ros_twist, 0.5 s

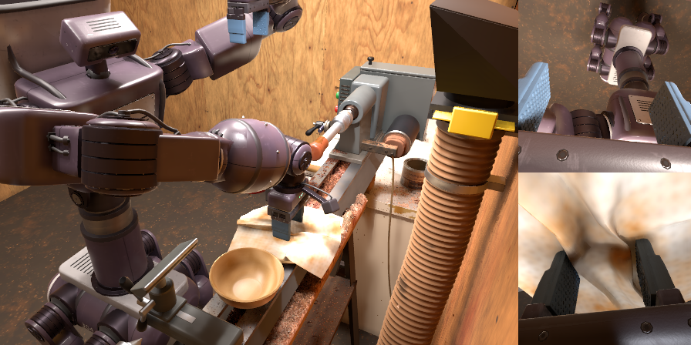R 598 29 74, 0 0 -100, 0 -100 0, 54. L 402 221 428, 0 0 -100, 0 -100 0, 94. Camera 878 -587 605, -43 75 -51, 87 48 -2

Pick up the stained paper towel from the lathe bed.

right_twist: {linear: {x: -0.001, y: -0.001, z: 0.000}, angular: {x: 0.00, y: 0.00, z: 0.00}}
right_gripper: {position: 0.031}
left_twist: {linear: {x: 0.000, y: 0.000, z: 0.000}, angular: {x: 0.00, y: 0.00, z: 0.00}}
left_gripper: {position: 0.094}
